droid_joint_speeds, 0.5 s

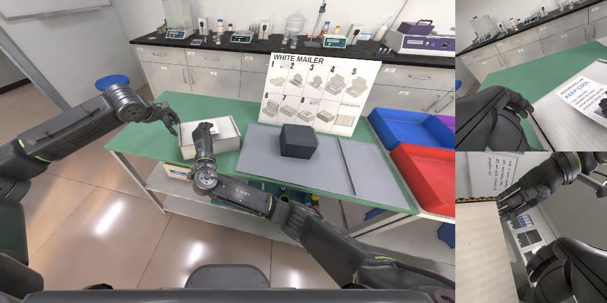R joints 37 4 -68 100 -58 -69 44, 557 77 900, 91 -24 -34, 42 45 79, 14, tips 12 26 104, 18 53 105, 4 52 105, -10 53 102, -23 55 92. L joints 75 56 -69 109 62 -66 66, 571 190 910, 4 -33 -94, -99 -11 0, 56, tips 13 -7 104, 17 -76 106, 4 -75 105, -11 -75 102, -23 -76 91. Torso joints 601. Base. Head 0 48. Camera 132 2 1269, 67 0 -75, 0 -100 0

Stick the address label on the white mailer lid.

[0.00, 0.00, 0.00, 0.00, 0.00, 0.00, 0.00, 0.82, 0.000, 0.000, 0.000, 0.000, 0.000, 0.000, 0.000, 0.000, 0.000, 0.000, 0.000, 0.000, 0.000, 0.000, 0.000, 0.07, -0.22, 0.00, -0.31, 0.27, 0.08, -0.72, 0.37, 0.000, -0.003, 0.000, 0.000, 0.004, 0.000, 0.000, 0.007, 0.000, 0.000, 0.006, 0.000, 0.000, 0.004, 0.002, 0.000, 0.000, 0.000, 0.000, 0.00, 0.00]
